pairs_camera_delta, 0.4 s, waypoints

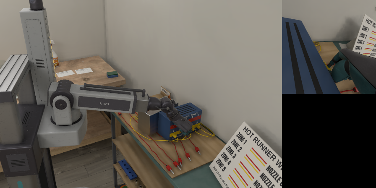R 247 223 1587, 3 75 66, 93 22 -29, 0, tips 15 43 121, 16 64 122, 7 33 70, -8 29 64, -17 31 56. Base. Camera 1884, 1 -88 -48

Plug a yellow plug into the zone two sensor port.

position x=-3 y=+3 z=+3 rotation rx=+0.2 ry=-15.4 rz=-9.0 thumb thumb_x=+7 thumb_y=+36 thumb_z=-25 index index_x=+9 index_y=-43 index_z=-22 middle middle_x=+0 middle_y=+0 middle_z=-1 ring ring_x=+0 ring_y=+0 ring_z=-1 little little_x=+0 little_y=+0 little_z=+0 | base forward=+0 left=+0 turn_left=+0.0
